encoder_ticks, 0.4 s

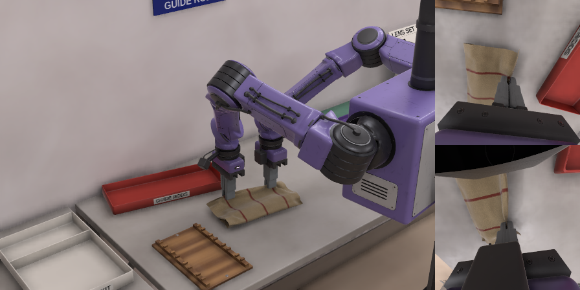R joints 98 10 56 84 -57 -69 10, 492 -15 846, -1 0 -100, 97 -23 -1, 2. L joints 110 10 34 84 -39 -52 -42, 537 113 848, 0 -1 -100, 97 -22 0, 6. Torso joints 786. Base. Camera -566 1211 1815, 64 -61 -46, -70 -71 -2
3161,2159,2680,3002,1394,1264,2159,2,3304,2166,2432,2999,1599,1451,1570,6,786,0,0,2048

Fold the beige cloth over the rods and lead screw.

3150,2153,2674,2989,1388,1273,2152,5,3288,2160,2427,2987,1592,1464,1567,6,786,0,0,2048
